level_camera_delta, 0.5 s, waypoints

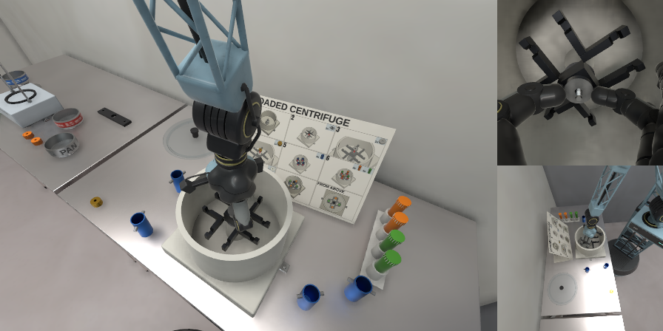R -30 482 298, 0 100 0, -35 0 94, 28, tips 0 -29 158, 30 97 176, 0 23 161, -30 95 176. Camera 640, 1 74 68, 100 -1 0

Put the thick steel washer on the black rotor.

R501482500500500500502t500501500i500525483m500503500r500524485
